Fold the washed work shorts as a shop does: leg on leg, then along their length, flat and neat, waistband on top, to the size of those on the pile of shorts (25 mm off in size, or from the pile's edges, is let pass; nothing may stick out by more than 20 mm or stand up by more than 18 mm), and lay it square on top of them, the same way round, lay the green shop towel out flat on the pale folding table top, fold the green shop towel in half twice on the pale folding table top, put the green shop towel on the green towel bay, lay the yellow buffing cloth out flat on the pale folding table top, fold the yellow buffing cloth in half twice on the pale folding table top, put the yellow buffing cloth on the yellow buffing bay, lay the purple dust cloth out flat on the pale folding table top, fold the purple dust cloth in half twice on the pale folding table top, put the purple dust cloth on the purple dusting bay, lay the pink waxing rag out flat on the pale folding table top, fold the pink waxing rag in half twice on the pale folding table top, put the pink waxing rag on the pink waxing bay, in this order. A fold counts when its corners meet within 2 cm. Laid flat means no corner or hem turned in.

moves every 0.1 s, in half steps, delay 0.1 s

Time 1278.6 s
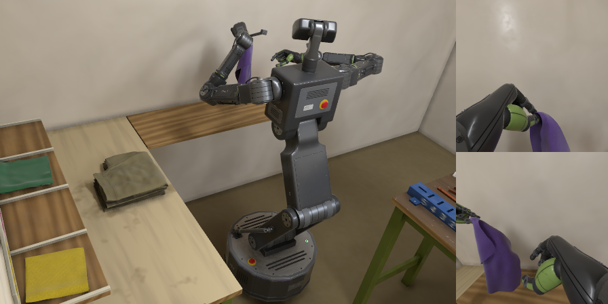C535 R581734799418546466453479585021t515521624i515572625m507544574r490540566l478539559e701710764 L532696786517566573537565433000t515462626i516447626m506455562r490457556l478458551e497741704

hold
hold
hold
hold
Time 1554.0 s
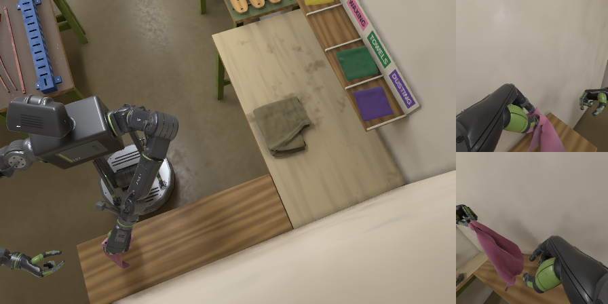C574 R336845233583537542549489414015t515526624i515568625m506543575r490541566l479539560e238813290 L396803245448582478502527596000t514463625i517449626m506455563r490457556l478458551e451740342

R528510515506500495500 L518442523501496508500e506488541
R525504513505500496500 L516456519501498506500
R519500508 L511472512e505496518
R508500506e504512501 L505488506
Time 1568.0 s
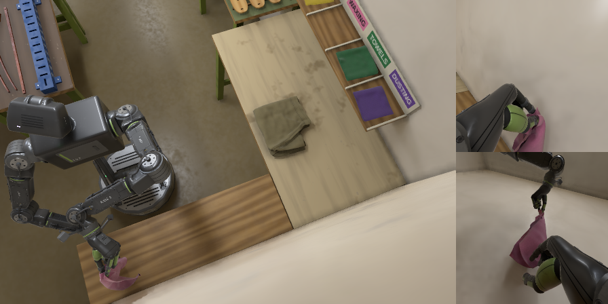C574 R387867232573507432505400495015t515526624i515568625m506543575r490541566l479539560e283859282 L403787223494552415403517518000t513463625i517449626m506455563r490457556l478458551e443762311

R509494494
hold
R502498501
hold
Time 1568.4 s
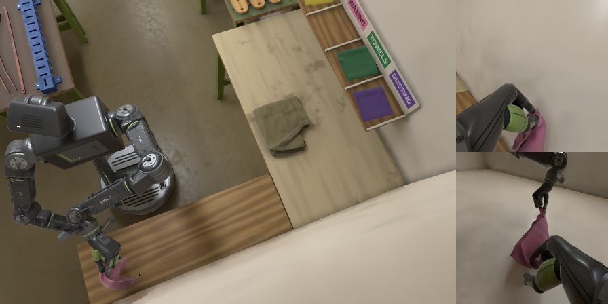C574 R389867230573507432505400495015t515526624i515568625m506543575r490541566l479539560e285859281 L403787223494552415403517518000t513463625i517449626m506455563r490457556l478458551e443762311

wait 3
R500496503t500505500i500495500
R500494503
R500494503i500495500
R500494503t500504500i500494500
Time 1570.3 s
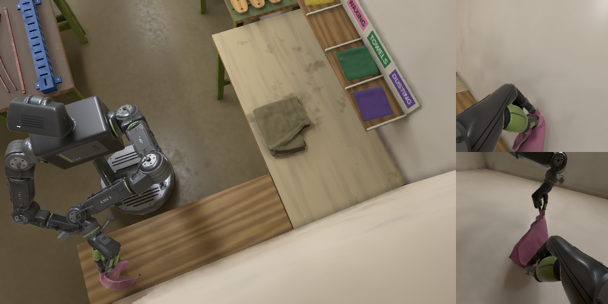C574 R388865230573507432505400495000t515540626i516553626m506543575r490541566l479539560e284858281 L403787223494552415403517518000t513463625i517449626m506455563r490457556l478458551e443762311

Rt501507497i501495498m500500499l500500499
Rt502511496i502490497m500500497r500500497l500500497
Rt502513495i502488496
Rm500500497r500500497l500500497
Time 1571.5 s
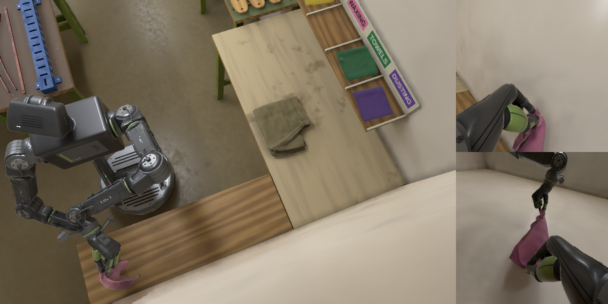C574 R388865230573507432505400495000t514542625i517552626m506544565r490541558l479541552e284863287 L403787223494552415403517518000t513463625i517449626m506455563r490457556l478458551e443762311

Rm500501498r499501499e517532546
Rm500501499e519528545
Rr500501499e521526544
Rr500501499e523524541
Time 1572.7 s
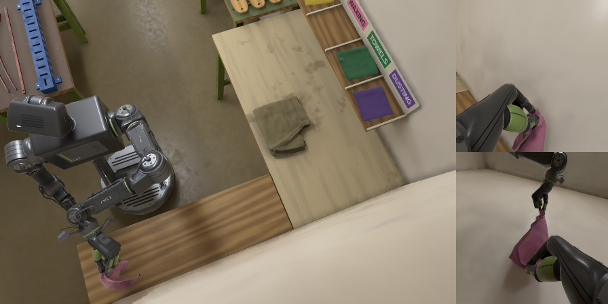C574 R388865230573508432505400495000t514542625i517552626m506545563r490543556l478542551e298877314 L403787224493552415403517518000t513463625i517449626m506455563r490457556l478458551e443762311

R462464505513498509500 L526500518501514496500
R455454505515496513500 L530504523501518496500
R448444505518496515500 L536506528501522496500e562508548
R446438504520496517500t502511496 L541506529502526494500
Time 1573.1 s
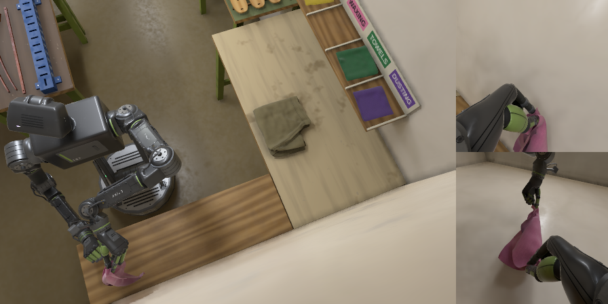C574 R380857231573520435514402485000t514543625i517552626m506545563r490543556l478542551e289876316 L408788227485553416406520529000t513463625i517449626m506455563r490457556l478458551e452763316

R452434505523496516500 L544508531500526493500
R459434506523496516500 L542510534500526493500
R469434505525494517500 L540512533502526494500e558522567
R480432508525494517500 L537512531501526496500
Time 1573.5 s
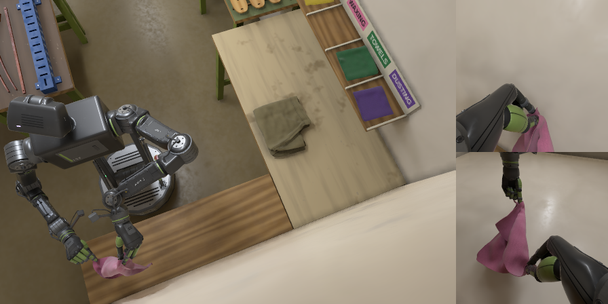C574 R370844232572540443526409469000t514543624i517552626m506545563r490543556l478542551e275871313 L417790234472555421415525547000t513463625i517449626m506455563r490457556l478458551e466767329

R487430508523494516500e472460432 L535512530501526496500
R489428505524494514500 L534516531503526495500
R490424503525494513500 L533520533505526496500
R493420503528494512500 L534524536505528496500
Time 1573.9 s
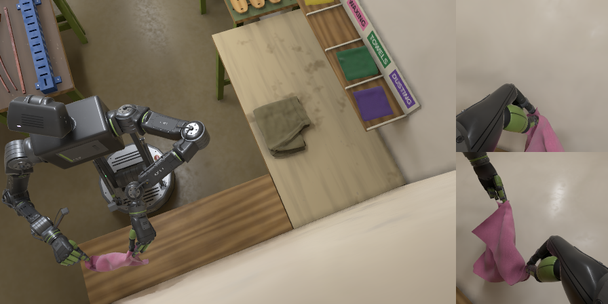C574 R367830233568558455538419455000t514543624i517552626m506545563r490543556l478542551e268862299 L424794240460557429427526563000t513463625i517449626m506455563r490457556l478458551e476773344

R496422502527494514500 L529524535502528497500
R499422502525494513500 L526526536502526497500e518520561
R499424502525494513500 L523532533505526496500
R499426502528494512500 L520534531504528498500
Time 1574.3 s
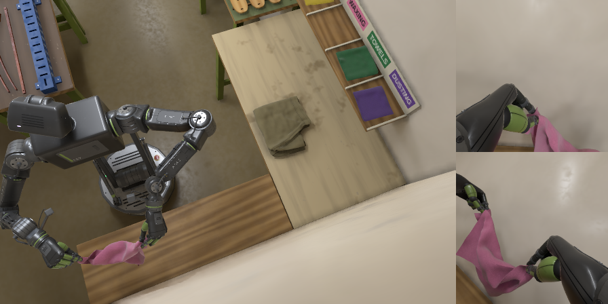C574 R366812234563573473548436441000t514543624i517552626m506545563r490543556l478542551e269845276 L430801249447561441443526578000t513462625i517449626m506455563r490457556l478458551e483780361

R505428506528496512500 L518542530502526501500
R515428513528498510500 L518550530504524505500
R525438520524500507500 L515552528504520508500
R531450522521500508500 L513546524503518507500e503512517
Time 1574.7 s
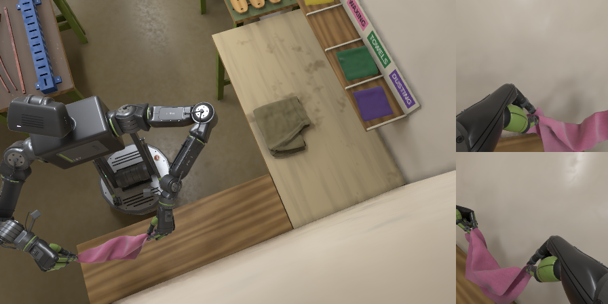C574 R368799236559580488553451431000t514543624i517552626m506545563r490543556l478542551e276833265 L434810254436561452456523587000t513462625i517449626m506455563r490457556l478458551e484783368

R533456519520500507500 L509546521503516507500e504516512
R538456519518500505500 L507548517501516506500
R544456521518498505500 L505550518502516504500
R542458520518498505500 L503546517502514504500
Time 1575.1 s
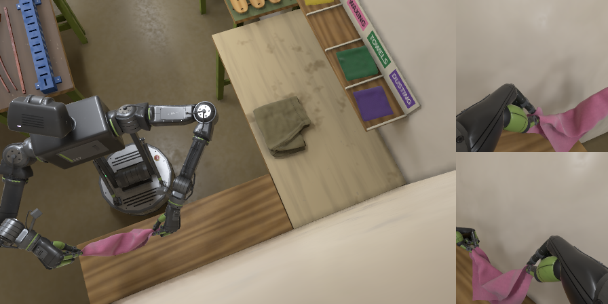C574 R377790240555584501556464425000t514543624i517552626m506545563r490543556l478542551e288821256 L436821258428558461466520592000t513462625i517449626m506455563r490457556l478458551e485787371

R535466517515500506500 L503540517502512504500
R522476513509500504500 L502528511500510503500
L498510506
R498496503
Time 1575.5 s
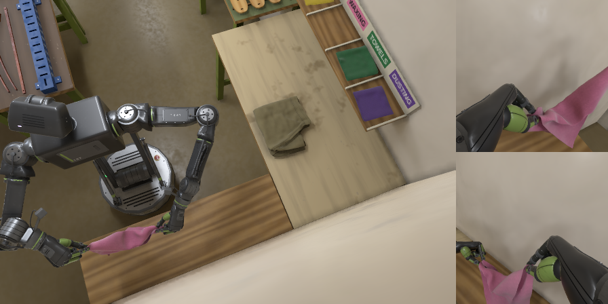C574 R384785244551585509558474422000t514543624i517552626m506545563r490543556l478542551e299812253 L437829261424556467473518595000t513462625i517449626m506455563r490457556l478458551e486798373

L493496503500500500500
hold
hold
L497498500
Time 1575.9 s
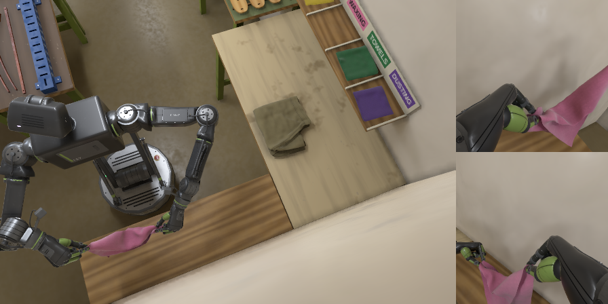C574 R383784244551585509557474422000t514543624i517552626m506545563r490543556l478542551e299812253 L437829261424556467473518595000t513462625i517449626m506455563r490457556l478458551e486798373

R494498501 L494498498
R493498500 L494498498
hold
hold
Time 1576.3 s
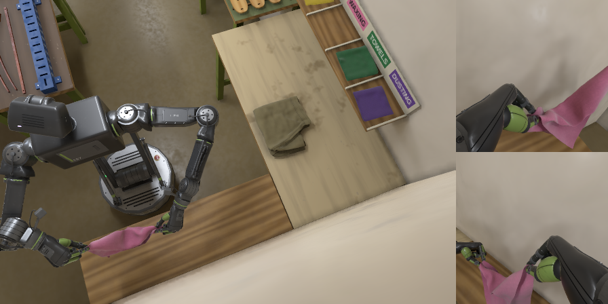C574 R383784244551585509557474422000t514543624i517552626m506545563r490543556l478542551e299812253 L436829261424556468473518595000t513462625i517449626m506455563r490457556l478458551e486798372

hold
hold
hold
hold
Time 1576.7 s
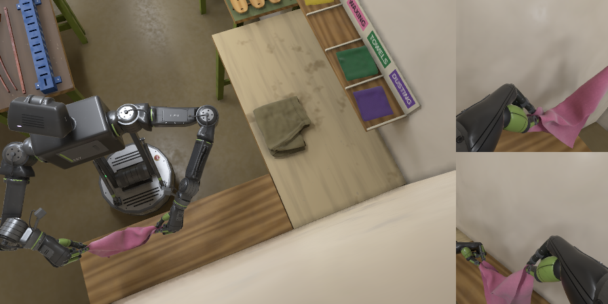C574 R383784244551585509557474422000t514543624i517552626m506545563r490543556l478542551e299812253 L436829261424556467473518595000t513462625i517449626m506455563r490457556l478458551e486798372

hold
hold
hold
hold
Lt503490497i502509497m500500501r500500501l500500501
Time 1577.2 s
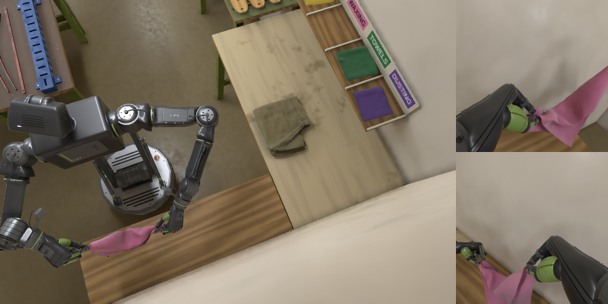C574 R383784244551585509557474422000t514543624i517552626m506545563r490543556l478542551e299812253 L436829261424556467473518595000t513462625i517449626m506455563r490457556l478458551e486798372

Lt502500499i500497500m500501505r500503503l501501503
Lt502510499i498483501m500502508r500502508l501502507
Lt501513499i497481500m500500506r500502508l500502505
Lt500512500i498486499m500500503
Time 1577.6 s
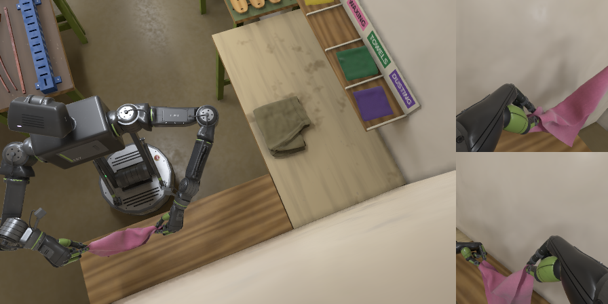C574 R383784244551585509557474422000t514543624i517552626m506545563r490543556l478542551e299812253 L436829261424556467473518595000t515464624i517444626m506456568r490459559l479460554e486798372

Lt500506500m500500502r500501503l500500502
Li500499499m500500502r500500502
Lm500500502
L496496502i500501500m500500502l501500501
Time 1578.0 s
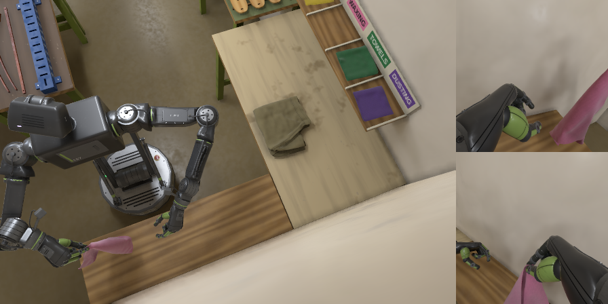C574 R383784244551585509557474422000t514543624i517552626m506545563r490543556l478542551e299812253 L436829261424556467473518595017t515475624i515430625m506456572r490460566l478461558e486798372

L499494504m500500502
L510488507
L522480513l500500501
L526478516500500503500
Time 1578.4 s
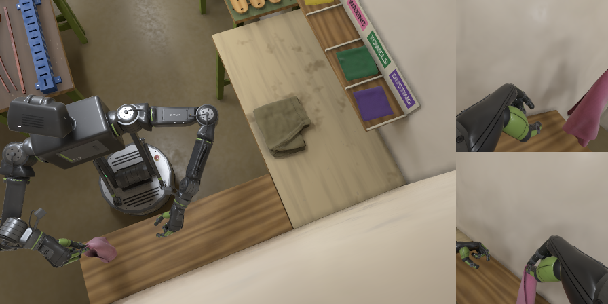C574 R383785243551585509557474422000t514543624i517552626m506545563r490543556l478542551e299812253 L437828261424556467473518595017t515476624i515431625m506456574r490460566l479461559e486798373

L523482516501502506500
L506508519501506513500
L489544526501508523500
L480560528501508523500
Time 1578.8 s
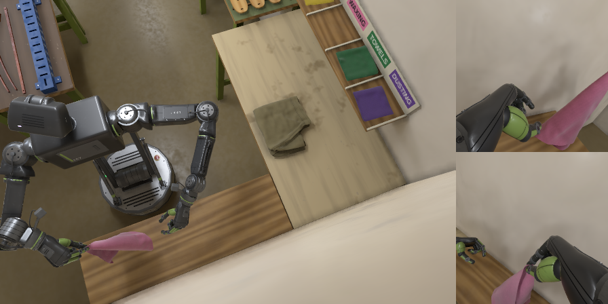C574 R383784244551585509557474422000t514543624i517552626m506545563r490543556l478542551e299812253 L442826265421552469473516595017t515476624i515431625m506456574r490460566l479461560e486800378

L482550522500506517500
L483542517501506516500
L479542517501506516500
L470550515500508514500
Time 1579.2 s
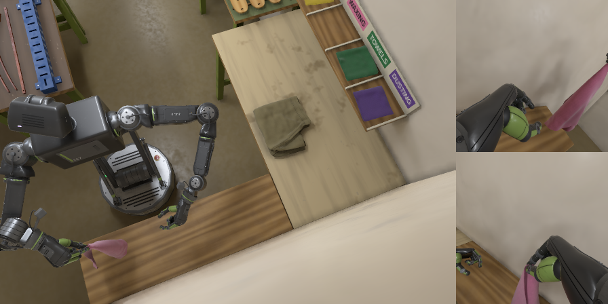C574 R383784244551585509557474422000t514543624i517552626m506545563r490543556l478542551e299812253 L438837270412540474476511597017t515476624i515431625m506456574r490460566l479461560e485806379

L458558515500508514500
L451556510501508516500
L449548506501508513500e484564489
L456534503500506510500
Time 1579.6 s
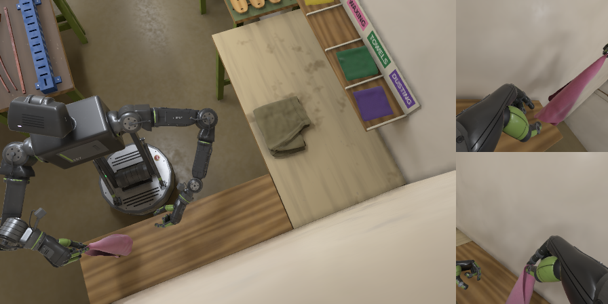C574 R383784244551585509557474422000t514543624i517552626m506545563r490543556l478542551e299812253 L430848273407530479481508598017t515476624i515431625m506456574r490460566l479461560e483819378

L463524504501504508500e486544492
L477512501
L489504502
hold
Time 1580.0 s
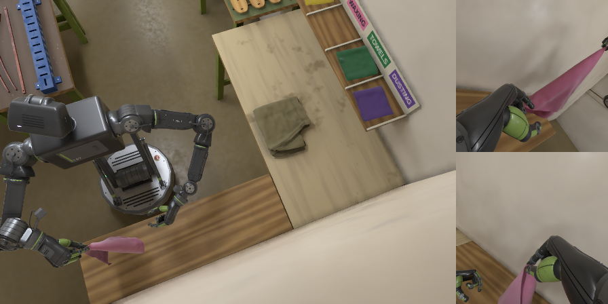C574 R383785243551585509557474422000t514543624i517552626m506545563r490543556l478542551e299812253 L423854273405524483484507598017t515476624i515431625m506456574r490460566l479461560e480829377

hold
hold
hold
hold
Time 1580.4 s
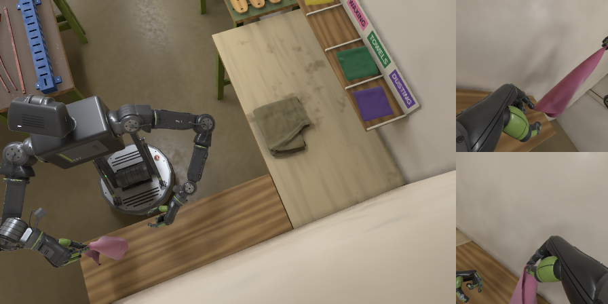C574 R383784244551585509557474422000t514543624i517552626m506545563r490543556l478542551e299812253 L423854273405524483484507598017t515476624i515431625m506456574r490460566l479461560e480829377

hold
hold
hold
hold
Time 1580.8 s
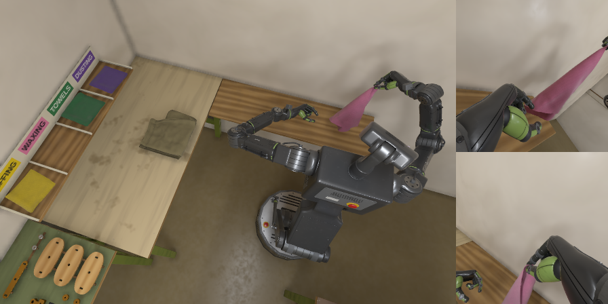C565 R672733440454585525504474596000t514543624i517552626m506545563r490543556l478542551e731760381 L622803443585524454451507413017t515476624i515431625m506456574r490460566l479461560e512777397

hold
hold
hold
hold
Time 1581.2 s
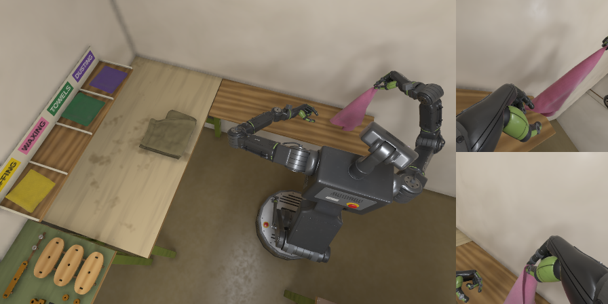C565 R672733440454585525504474596000t514543624i517552626m506545563r490543556l478542551e731760381 L622803443585524454451507413017t515476624i515431625m506456574r490460566l479461560e512777397

hold
hold
hold
hold
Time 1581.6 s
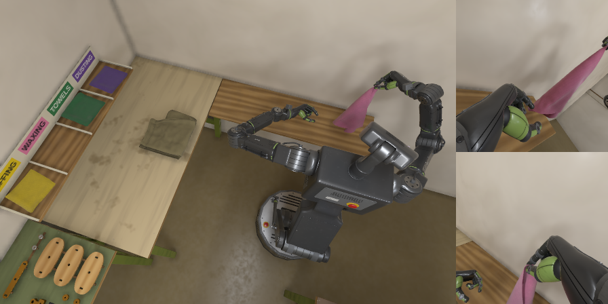C565 R672733440454585525504474596000t514543624i517552626m506545563r490543556l478542551e731760381 L622803443585524454451507413017t515476624i515431625m506456574r490460566l479461560e512777397

hold
hold
hold
hold
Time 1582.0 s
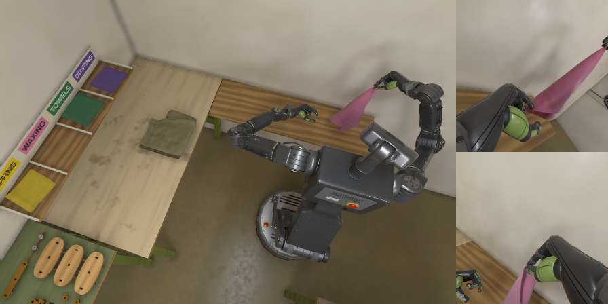C565 R672733440454585525504474596000t514543624i517552626m506545563r490543556l478542551e731760381 L622803443585524454451507413017t515476624i515431625m506456574r490460566l479461560e512777397

hold
hold
hold
hold
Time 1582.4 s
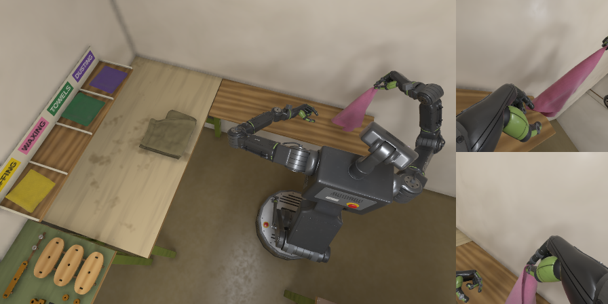C565 R672733440454585525504474596000t514543624i517552626m506545563r490543556l478542551e731760381 L622803443585524454451507413017t515476624i515431625m506456574r490460566l479461560e512777397

hold
hold
hold
hold
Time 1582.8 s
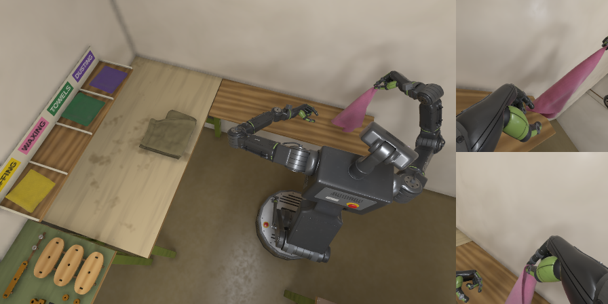C565 R672733440454585525504474596000t514543624i517552626m506545563r490543556l478542551e731760381 L622803443585524454451507413017t515476624i515431625m506456574r490460566l479461560e512777397

hold
hold
hold
hold
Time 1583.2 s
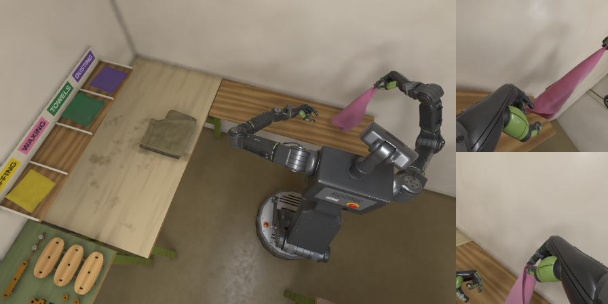C565 R672733440454585525504474596000t514543624i517552626m506545563r490543556l478542551e731760381 L622803443585524454451507413017t515476624i515431625m506456574r490460566l479461560e512777397

hold
hold
hold
hold
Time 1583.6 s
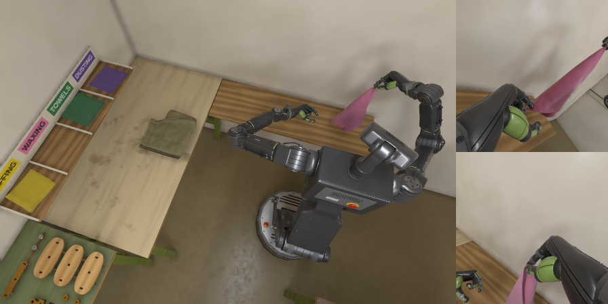C565 R672733440454585525504474596000t514543624i517552626m506545563r490543556l478542551e731760381 L622803443585524454451507413017t515476624i515431625m506456574r490460566l479461560e512777397

hold
hold
hold
hold
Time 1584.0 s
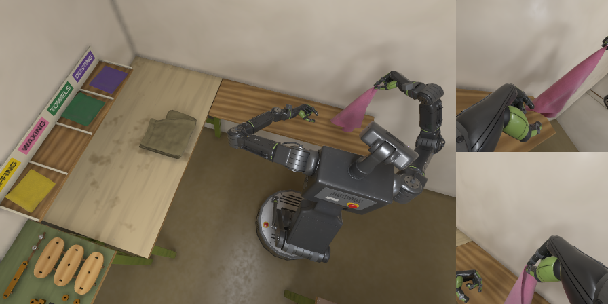C565 R672733440454585525504474596000t514543624i517552626m506545563r490543556l478542551e731760381 L622803443585524454451507413017t515476624i515431625m506456574r490460566l479461560e512777397

hold
hold
hold
hold
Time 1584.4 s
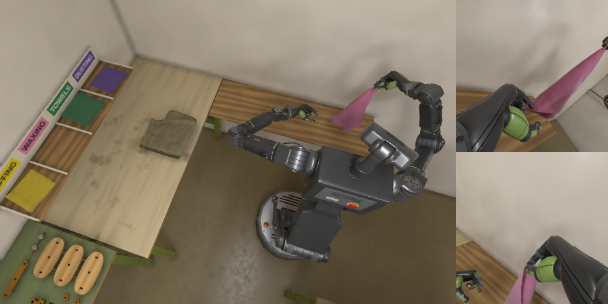C565 R672733440454585525504474596000t514543624i517552626m506545563r490543556l478542551e731760381 L622803443585524454451507413017t515476624i515431625m506456574r490460566l479461560e512777397

hold
hold
hold
hold
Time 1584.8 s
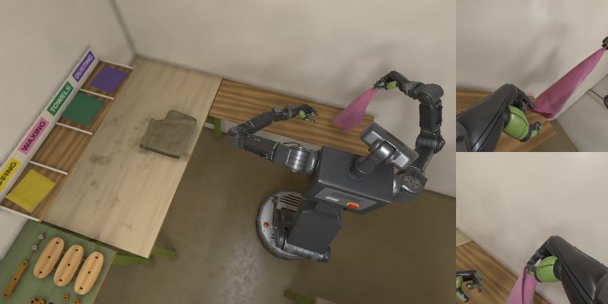C565 R672733440454585525504474596000t514543624i517552626m506545563r490543556l478542551e731760381 L622803443585524454451507413017t515476624i515431625m506456574r490460566l479461560e512777397

hold
hold
hold
hold
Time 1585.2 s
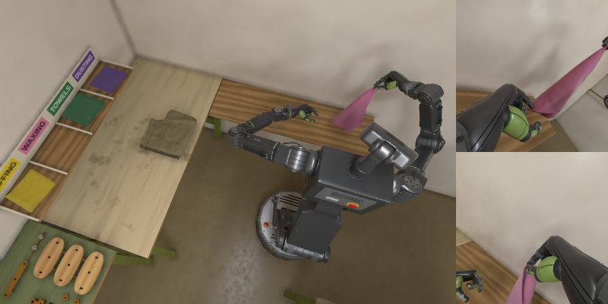C565 R672733440454585525504474596000t514543624i517552626m506545563r490543556l478542551e731760381 L622803443585524454451507413017t515476624i515431625m506456574r490460566l479461560e512777397

hold
hold
hold
hold
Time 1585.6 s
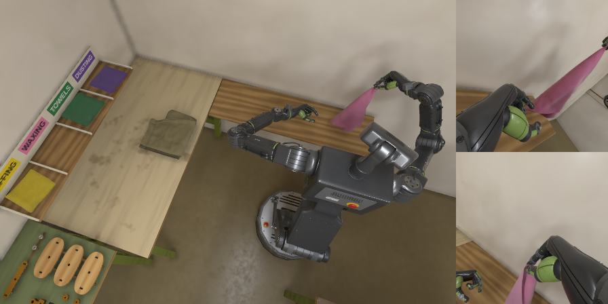C565 R672733440454585525504474596000t514543624i517552626m506545563r490543556l478542551e731760381 L622803443585524454451507413017t515476624i515431625m506456574r490460566l479461560e512777397

hold
hold
hold
hold
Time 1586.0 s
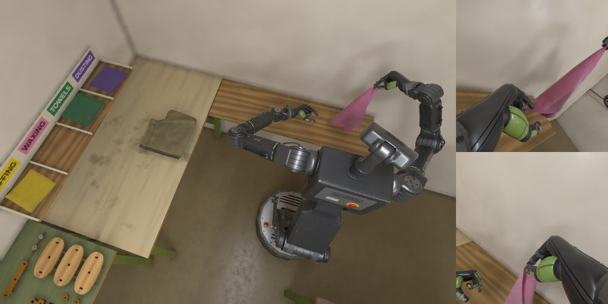C565 R672733440454585525504474596000t514543624i517552626m506545563r490543556l478542551e731760381 L622803443585524454451507413017t515476624i515431625m506456574r490460566l479461560e512777397

hold
hold
hold
hold
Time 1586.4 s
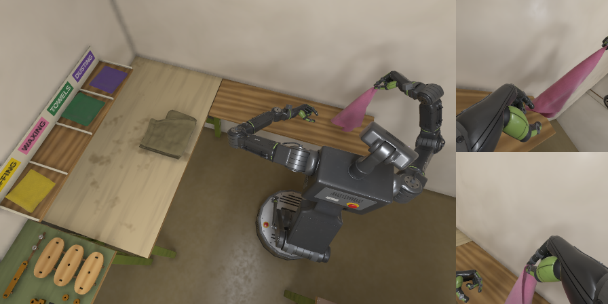C565 R672733440454585525504474596000t514543624i517552626m506545563r490543556l478542551e731760381 L622803443585524454451507413017t515476624i515431625m506456574r490460566l479461560e512777397

hold
hold
hold
hold
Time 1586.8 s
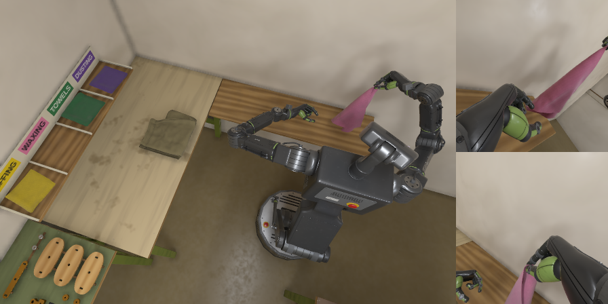C565 R672733440454585525504474596000t514543624i517552626m506545563r490543556l478542551e731760381 L622803443585524454451507413017t515476624i515431625m506456574r490460566l479461560e512777397

hold
hold
hold
hold
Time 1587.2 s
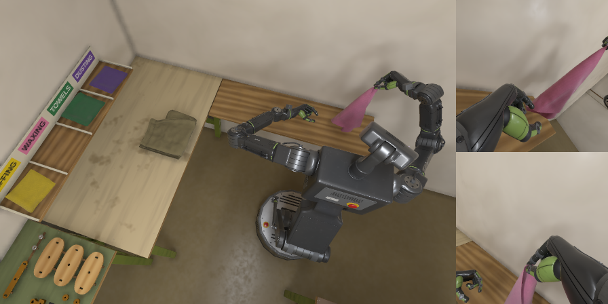C565 R672733440454585525504474596000t514543624i517552626m506545563r490543556l478542551e731760381 L622803443585524454451507413017t515476624i515431625m506456574r490460566l479461560e512777397

hold
hold
hold
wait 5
R502500500498506500500 L502498498500498500500
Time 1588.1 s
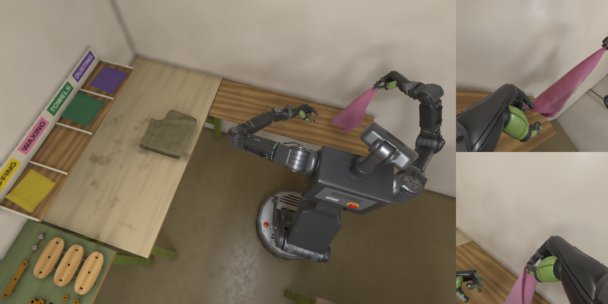C565 R672733440454585525504474596000t514543624i517552626m506545563r490543556l478542551e731760381 L622803443585524454451507413017t515476624i515431625m506456574r490460566l479461560e512777397

R504500502498510498500 L502500498500496500500
R504498502498514496500 L502500498500492500500e499512490
R504496502496518494500 L502500498500490500500
R502498504493520492500 L504502494500490500500
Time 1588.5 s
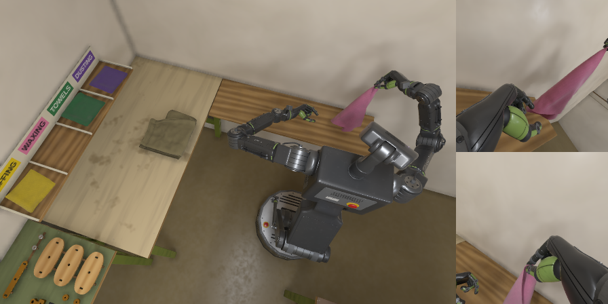C565 R672733442458587527512476596000t514543624i517552626m506545563r490543556l478542551e731759381 L622803443587524457455507411017t515476624i515431625m506456574r490460566l479461560e512778396

R502498506493522490500 L506500494500488500500
R503498508493524490500e496462506 L506502496500486500500e499514486
R505496508493524492500e502452502 L506500496500488500500
R506496506493524492500e504450498 L508500493498488500500
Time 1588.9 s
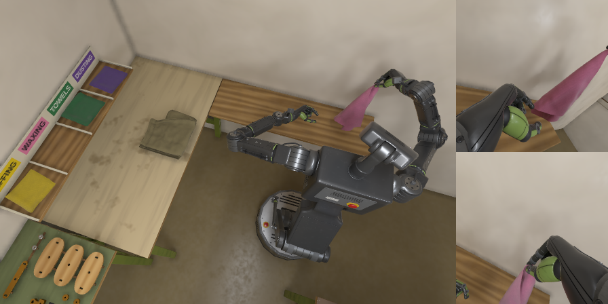C565 R673733444468590529526479594000t514543624i517552626m506545563r490543556l478542551e730752384 L623804443591524465463506407017t515476624i515431625m506456574r490460566l479461560e511780393

R504498504493522490500e500448498 L508500493500488500500
R504498504495522490500e498450498 L508500493500488498500
R504500506493524492500e492454501 L508500493500486498500
R502496506493524492500e490450501 L508498493500488500500
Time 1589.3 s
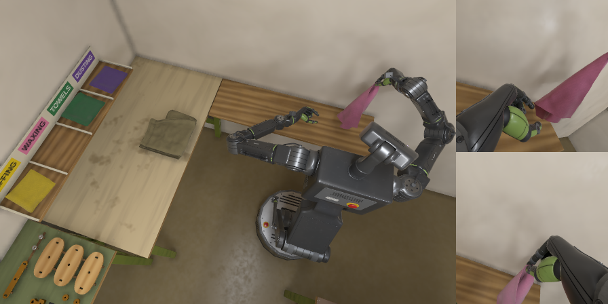C565 R674734445479594529540481590000t514543624i517552626m506545563r490543556l478542551e730741383 L625804442594523474472506404017t515476624i515431625m506456574r490460566l479461560e511782391

R502500506493522490500e486450501 L510500493500488500500
R504498506495522490500e484452501 L510500493500488500500
R505500508493524492500e482456503 L508500493498488500500
R505498508493524492500e478456503 L508500493498488500500e502504500
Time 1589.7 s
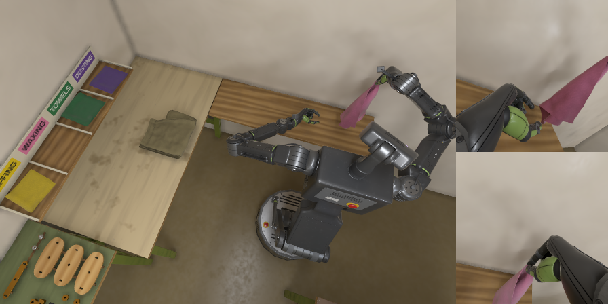C565 R675734447490596527554482582000t514543624i517552626m506545563r490543556l478542551e727731383 L627804442596523482480505402017t515476624i515431625m506456574r490460566l479461560e511784389

R505500508493522492500e476456502 L508502493500488500500
R504500506494522496500e476460500 L510500493500488500500e504504506
R504496506494524498500e476460500 L510496493500488500500e505498510
R508500505494524500500e474464502 L509498491500488498500
